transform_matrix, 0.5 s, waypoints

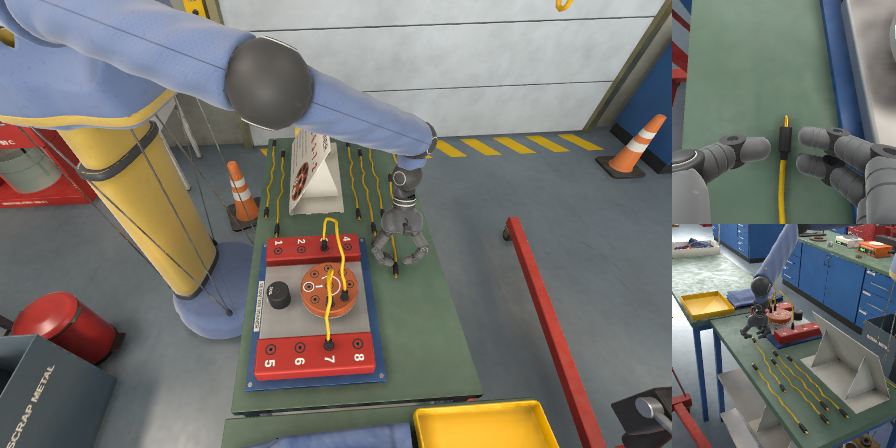R 864 -240 37, 5 -39 -92, -99 -11 -1, 27, tips 0 -25 159, 15 24 160, -15 24 160. Base. Camera 793 -788 808, -13 65 -75, 98 18 -1
matrix: 0.099 -0.994 0.049 0.864 -0.915 -0.110 -0.387 -0.240 0.390 -0.007 -0.921 0.037; gripper: 0.027; thumb: 0.000 -0.025 0.159; index: 0.015 0.024 0.160; middle: -0.015 0.024 0.160
base: 0.000 0.000 0.000

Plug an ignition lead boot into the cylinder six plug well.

matrix: 0.094 -0.995 0.042 0.863 -0.917 -0.103 -0.387 -0.239 0.389 -0.002 -0.921 0.007; gripper: 0.010; thumb: 0.000 -0.018 0.159; index: 0.015 0.014 0.160; middle: -0.015 0.015 0.161
base: 0.000 0.000 -0.001
